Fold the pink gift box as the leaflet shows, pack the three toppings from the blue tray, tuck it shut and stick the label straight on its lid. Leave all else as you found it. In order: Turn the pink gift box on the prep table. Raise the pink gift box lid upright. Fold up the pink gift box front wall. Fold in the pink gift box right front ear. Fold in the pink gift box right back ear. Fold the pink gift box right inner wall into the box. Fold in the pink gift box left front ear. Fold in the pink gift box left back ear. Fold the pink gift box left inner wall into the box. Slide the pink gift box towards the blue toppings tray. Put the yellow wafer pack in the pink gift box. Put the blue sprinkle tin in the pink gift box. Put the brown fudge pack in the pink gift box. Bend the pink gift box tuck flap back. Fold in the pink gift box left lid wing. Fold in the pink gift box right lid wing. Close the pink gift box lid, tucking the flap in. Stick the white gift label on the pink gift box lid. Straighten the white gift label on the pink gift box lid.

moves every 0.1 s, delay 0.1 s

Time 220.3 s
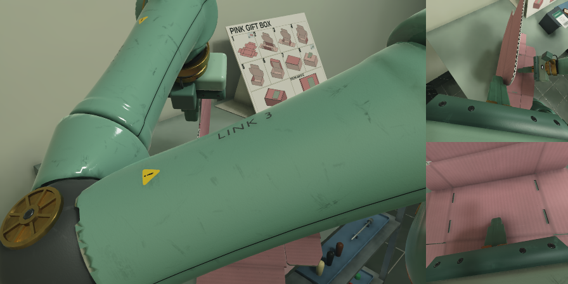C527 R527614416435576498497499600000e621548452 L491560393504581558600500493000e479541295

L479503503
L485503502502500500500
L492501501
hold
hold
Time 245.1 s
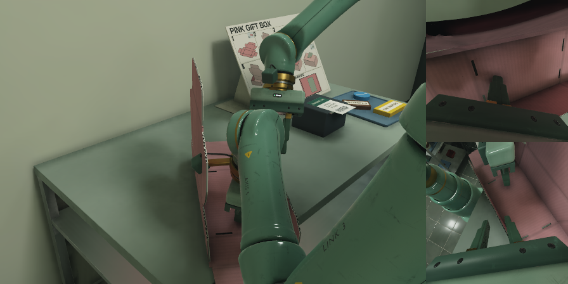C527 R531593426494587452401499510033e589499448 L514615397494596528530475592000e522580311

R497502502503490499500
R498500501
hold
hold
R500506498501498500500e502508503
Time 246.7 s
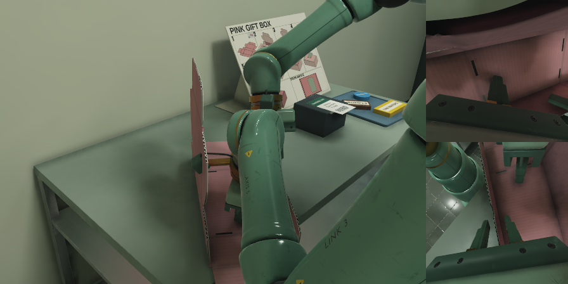C527 R531604422505591458401500488033e587512446 L514615397494596528530475592000e522581311

hold
hold
hold
hold
hold
L500502500499496500500
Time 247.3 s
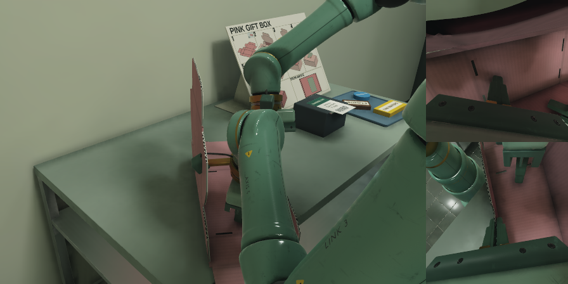C527 R531604422505591458401499488003e587512446 L514615397494596528530475592000e522581311

L500498500499491500500
L500495502500489500500
L499493503501490500500
L499494501500493500500
hold
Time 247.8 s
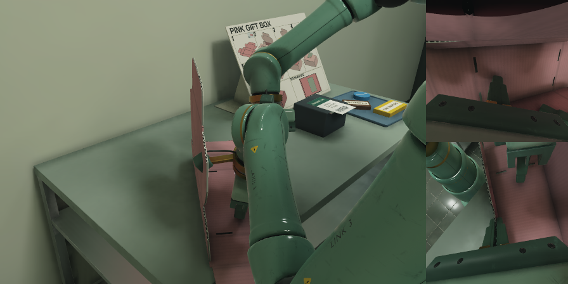C527 R531604422505591458401499488003e587512446 L514612397490596526515475596000e525582314

L501499500500500500500
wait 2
L500500500
R501500498500501500500 L500500499500501500500
R503499496500504500500 L500500498500504500500
R506499493500507500500e510500509 L501500496500507500500
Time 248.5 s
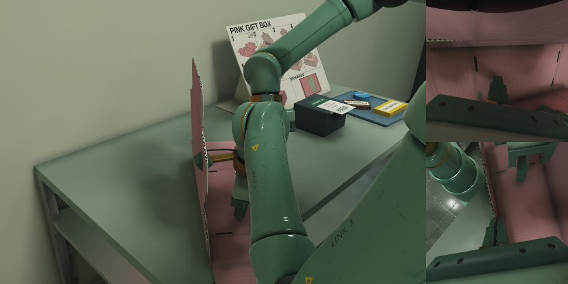C527 R531604422504591458401499489003e587511447 L514612397490596526516475596000e525581313

R508500490500509500500e515502512 L501499495500509500500
R510500487500510500500e516502512 L500499494500510500500
R510500486500511500500 L500499495500512500500
R510500485499512500500 L500500495500513500500
R509499485499513499500 L500500495500512500500
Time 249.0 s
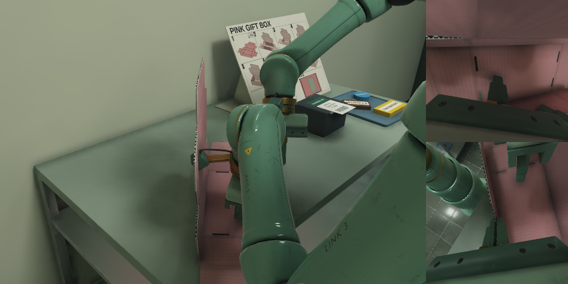C527 R535604417497591458400499506003e594511451 L514612395495596528532475592000e521581310

R509499485499513499500 L501499496500512500500
R510500486500512499500e507495504 L501499496500513500500
R510500486500512500500e508499505 L501499497500513500500
R508500486500512500500e506499504 L502500497500512499500
R507500486500512500500e503498502 L502500497500512499500
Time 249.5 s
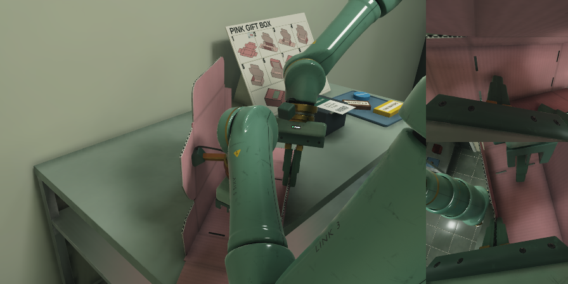C527 R540604408486591460405499532003e598508454 L515612393502596528555475580000e516579307

R507500485500513499500e502498501 L501500497500513500500
R507500485500513499500e501499500 L502500497500513500500
R507500485500512500500e500500500 L502499498500512500500
R507500485500512500500e501504501 L502499498500512500500
R507501485499513499500e506513504 L502500498500513500500
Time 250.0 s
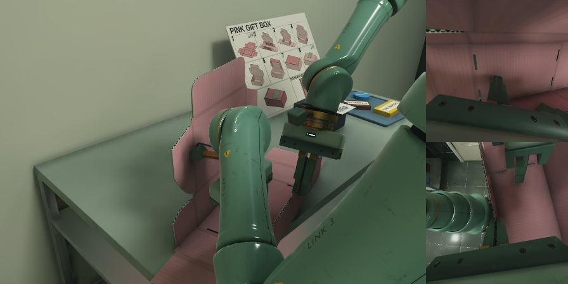C527 R543604401477591464414499551003e599507455 L516612392508596527570475567000e514578307

R506501485499512499500e517531507 L502500499500512500500
R505500485499511500500e528550508 L502500499500511500500
R504500489500510500500e529553505 L503499499500510500500
R503500493500508500500e523543500 L502499500500508500500
R501500496500505500500e515527498 L501499500500505500500
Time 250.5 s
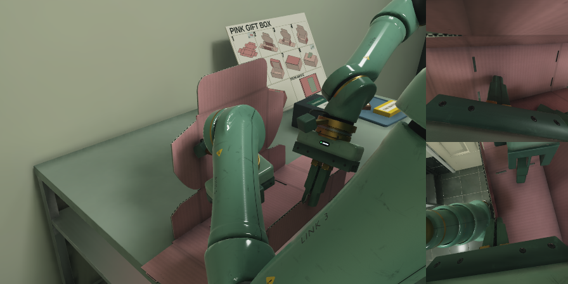C527 R546604393471591470428500569003e610529457 L517612391514596525584475548000e511576307

R501500498500503500500
hold
hold
L500500500
L500500500499499501514
L501500500498497502512
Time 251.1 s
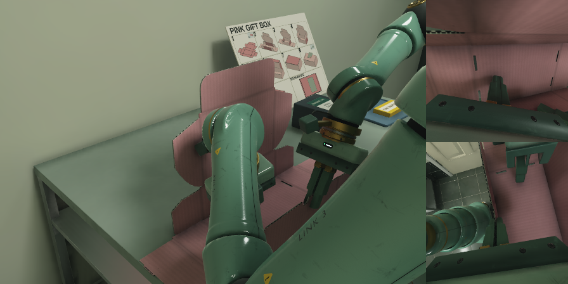C527 R546604393469591471431500572003e612532457 L517612391515596524585475546000e511576307

L502500500496494504522
L503500500494492505500
L502501500493490506520
L502502500493490507500
L502503500492490507504
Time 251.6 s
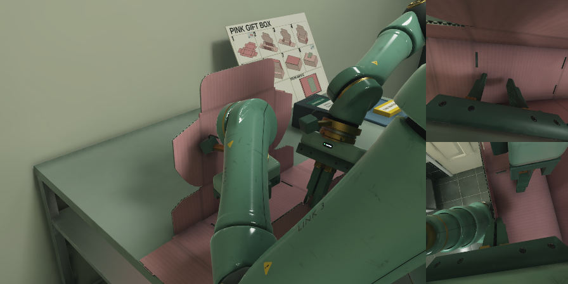C527 R546604393470591471431500572003e612532457 L518612391505598517581486558046e512576311

L500503500492490507500
L500504500495493505500
L500507500498496502500
L500508499
L501507499
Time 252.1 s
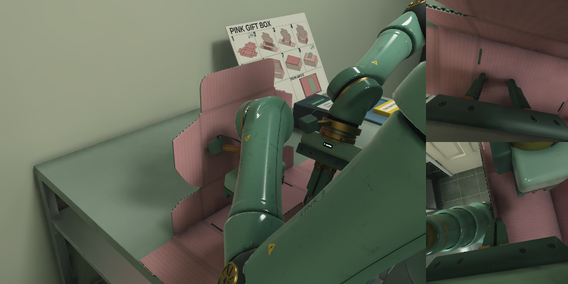C527 R546604393470591471431500572003e612532457 L518615391494600506572500570050e514576317

L501508499
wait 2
R499500499499500500516
R498499500499500500523e502505500
R499496501
R502491503e508502502
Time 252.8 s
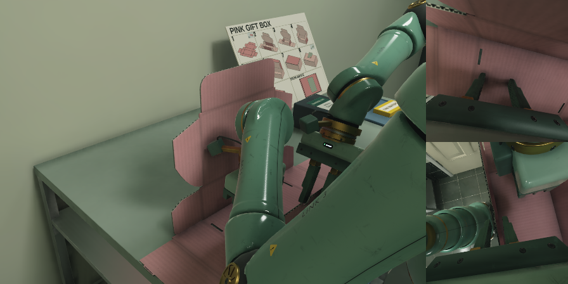C527 R546604393469591471431500572026e612533457 L518615391493600507572500570050e514576317

R508479507e517500505
R514472513500500500497e525497508
R518479517501502499507
R521491517501504499489e529498506
R525498517501506499500
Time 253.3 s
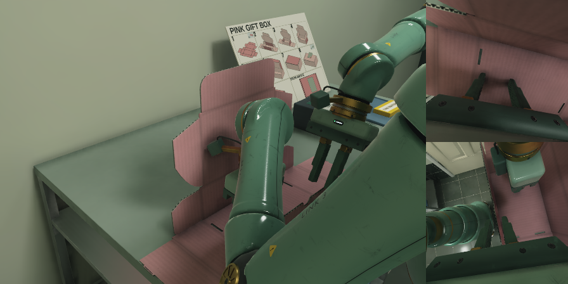C527 R552594398469591472431499573023e622531460 L518615391493600507572500570050e514576317

R530501517501506498477
R532502517501507498500e539502501
R531504516501507498500
R525506515501505498500
R519509514501504498500
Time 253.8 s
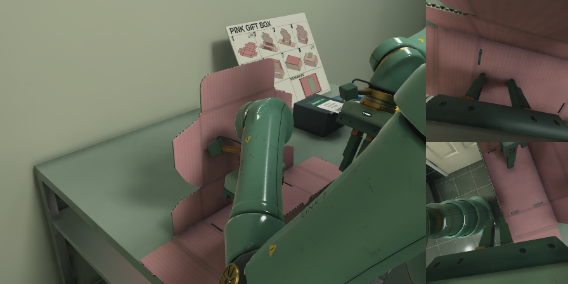C527 R568595406468592477441500581000e643532461 L518615391493600507572500570050e514576317

R514516513
R511523511
R507522509
R504518507
R501510503
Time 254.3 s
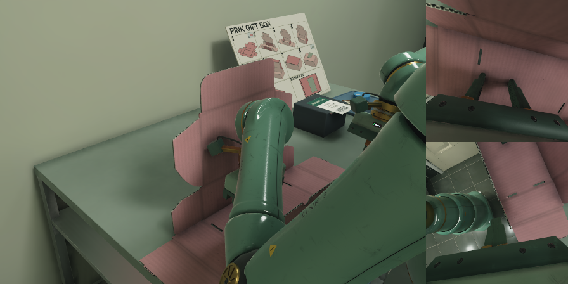C527 R576605413469593479444500583000e653534459 L518615391493600507572500570050e514576317

R500503501
hold
hold
R497500503
R493500506
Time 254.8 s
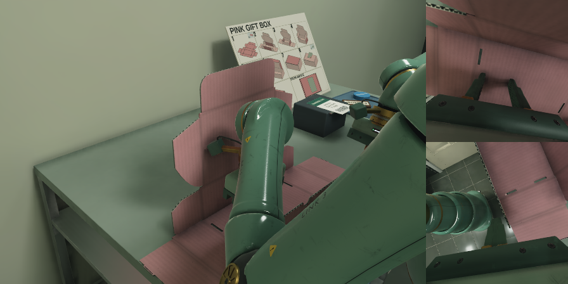C527 R576606414469593479444500583000e653534459 L518615391493600507572500570050e514576317

R490500510
R489500513
R486500514
R483500514
R481500512
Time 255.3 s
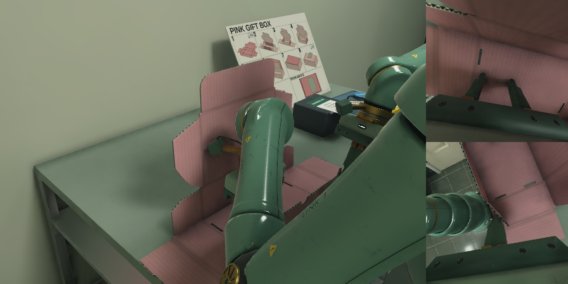C527 R570607419469593479444500583000e650534459 L518615391493600507572500570050e514576317

R480500509e483499502
R477500503
R476501499
R478501495
R480500494
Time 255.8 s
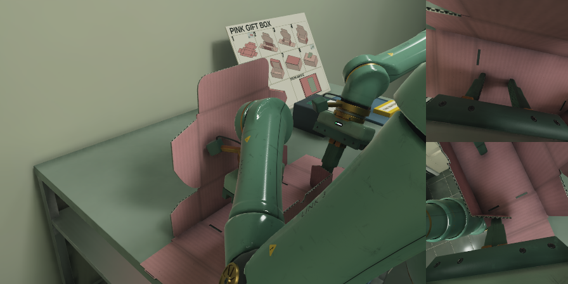C527 R559607422469593479444500583000e641534460 L518615391493600507571500570050e514576317

R481500491
R483500488
R486499486
R489499486
R492499488
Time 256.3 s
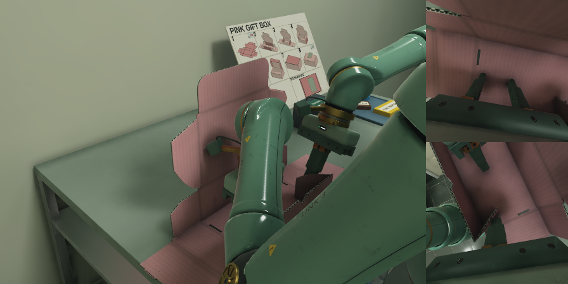C527 R550606416469593479444500583000e630537459 L518615391493600507571500570050e514576317

R495500490
R498500494
hold
hold
hold
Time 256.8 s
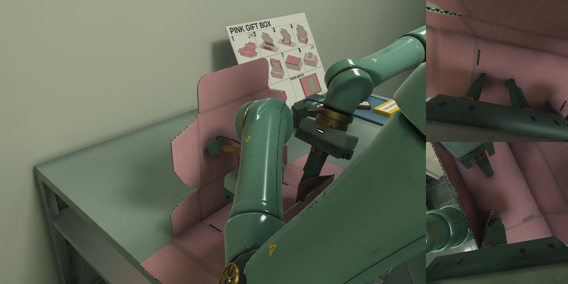C527 R549606413469593479444500583000e627539458 L518615391493600507571500570050e514576317

R499501506500499500500e500496502
R499502512500498500500
R504501516500498500500
R511500518500498501500
R516499520499498502500
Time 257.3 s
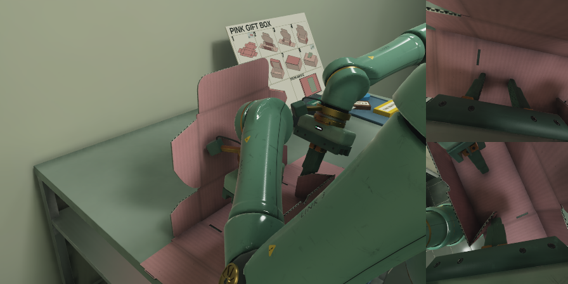C527 R550607419469593478441499581000e631537459 L518615391493600507571500570050e514576317

R518499523497499503500
R514499526496499505500
R509499529495498507500
R505498530494498507500
R501497530494499507500
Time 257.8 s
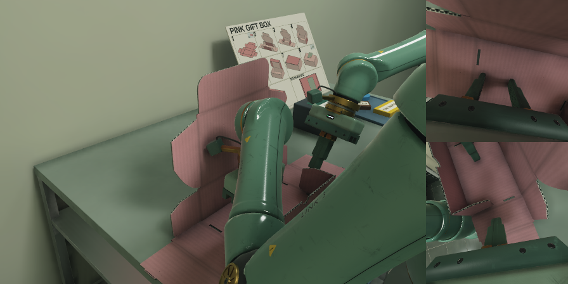C527 R557606431462588471439500579000e644535460 L518615391493600507571500570050e514576317

R496499528495498507500
R492500526496498506500
R487501526496498505500e491502501
R485502526497497504500
R483502525497497504500
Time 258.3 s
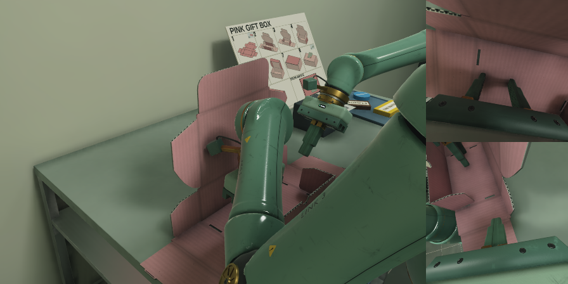C527 R553606446454580462436500577000e646535460 L518615391493600507571500570050e514577317

R483502521498498503500
R480502512
R478502502
R480502496500500500500
R484502495
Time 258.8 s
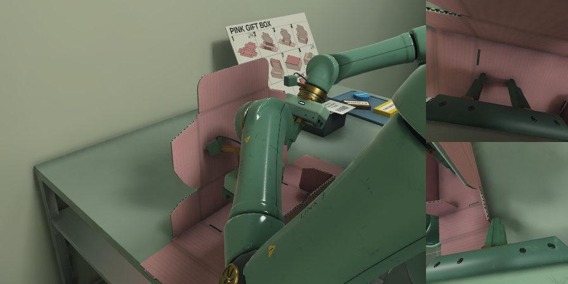C527 R543607453453578459434500575000e635538459 L518615391493600507571500570050e514577317

R490501497
R497500499
hold
hold
R501500496
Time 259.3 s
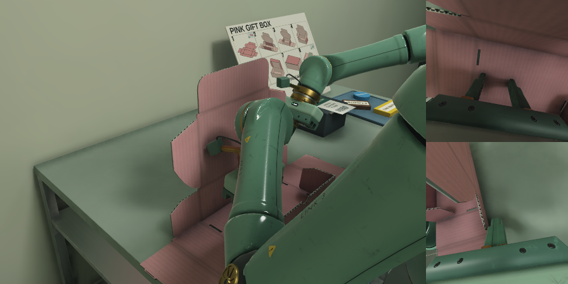C527 R539607452453578459434500575000e631539459 L518615391493600507571500570050e514577317

R504500492
R508501490500502500500
R511501490500503500500
R513500489500505500500
R514500487500506500500
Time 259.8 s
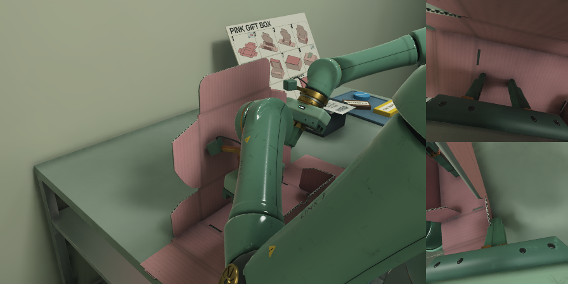C527 R543607447451578461437499577000e636539459 L518615391493600507571500570050e514577317

R513499484500506500500
R511499482499506500500
R507499481499508500500
R504500479500510499500
R499501478500512499500
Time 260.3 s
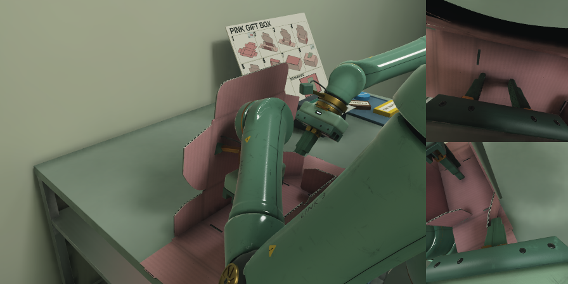C527 R549607439446578468448499586000e645538459 L518615391493600507572500569050e514577317

R495501480500514499500
R490500482500515498500
R486499484500516498500e496529485
R485499485500515498500e498546474
R487500487501514498500e497549469
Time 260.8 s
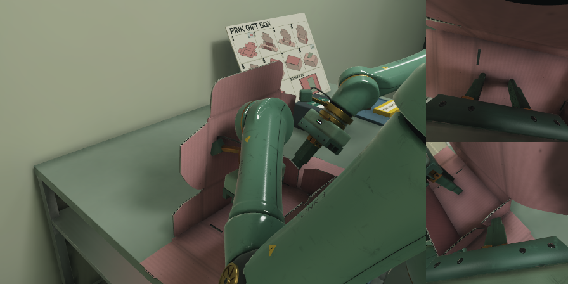C527 R544607429442580484473500596000e645544456 L518615391493600507572500569050e514576317

R487501490501512498500e492540472
R487501492500509498500e488530476
R488501494500507498500
R490501496500505499500e489512488
hold
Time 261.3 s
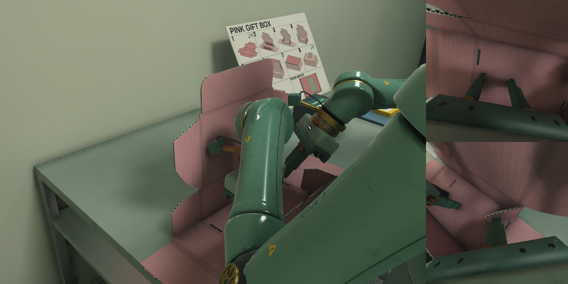C527 R538607424442582495491500600000e640563443 L518615391493600507572500569050e514576317

R498501500
R499500501
hold
hold
hold
R500500501500498500500e501502498
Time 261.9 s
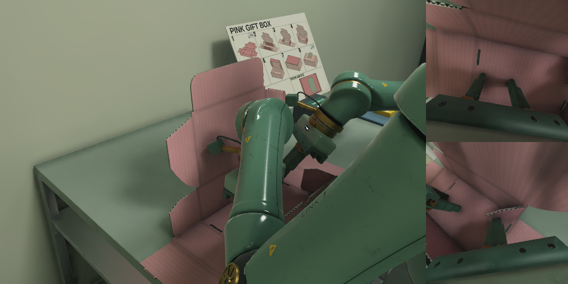C527 R537607424442582496492500600000e639565441 L518615391493600507572500569050e514576317

R503500502500496500500
R510500506500493501500e514500499
R516500511500490502500
R518500515499489502500
R518499517499489502500
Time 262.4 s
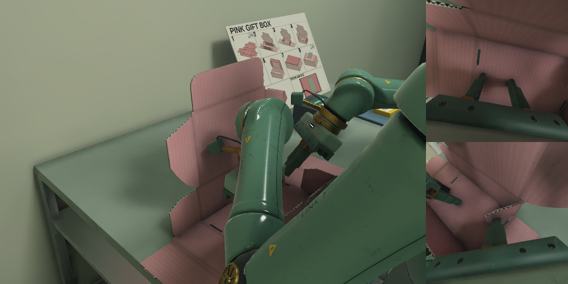C527 R542607427442581489480499598000e647563442 L518615391493600507572500569050e514576317

R518497518
R519495517500498501500
R521493514
R524491512
R524490509
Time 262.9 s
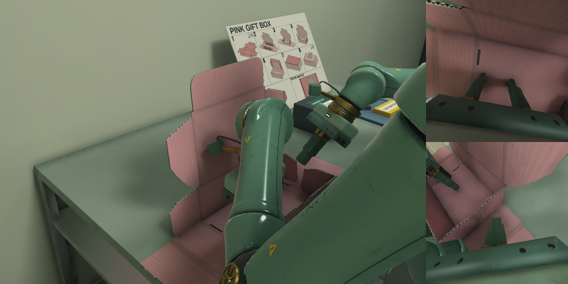C527 R552605435441579484472499596000e656557445 L518615391493600507572500569050e514576317

R524491507499500501500
R522492505
R522493502500501501500
R522493501500502500500
R523493500499502500500
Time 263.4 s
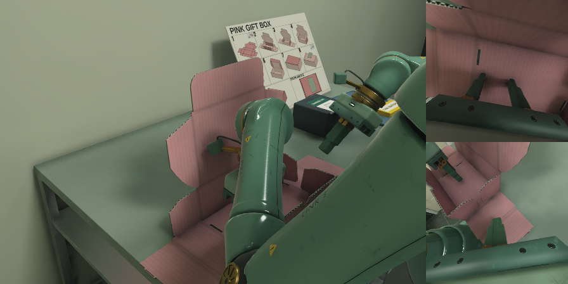C527 R565600438440578484473499596000e669549445 L518615391493600507572500569050e514576317

R524494499499502501500
R525495497500502501500e524474499
R525495495500502501500
R526495493499502501500
R525496492499502501500
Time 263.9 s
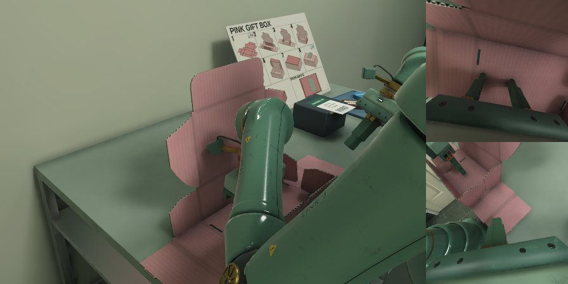C527 R578596437438577486477499597000e682536444 L518615391493600507572500569050e514576317

R522497492500502501500
R517498493500502500500
R512498494
R506499497
hold
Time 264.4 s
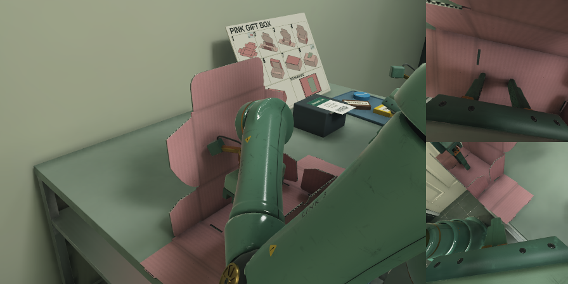C527 R589594433437577488481499598000e689522444 L518615391493600507572500570050e514576317

hold
hold
R499500498499500501500
R496498493497499503500
R492496487494499506500
R487492482492499509500
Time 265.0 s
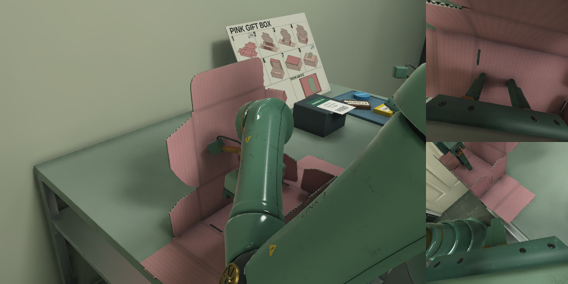C527 R588594430435574485480502598000e689522444 L518615391493600507572500570050e514576317

R484488478489499511500
R480484475487500514500
R478480477486503517500e497511499
R477477481486506519500
R476475488486510519500
